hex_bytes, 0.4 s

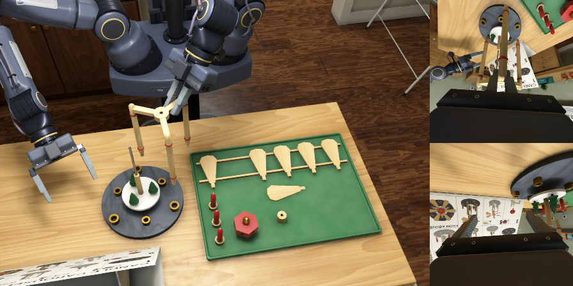R -352 967 582, 46 57 -68, 83 0 56, 110. L -92 772 674, -45 77 -45, 71 0 -70, 14. Base. Camera 1082, 0 80 60, 100 -1 0

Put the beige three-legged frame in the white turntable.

8008008008008008000005F7761ABE80C7FF827FFD800800800
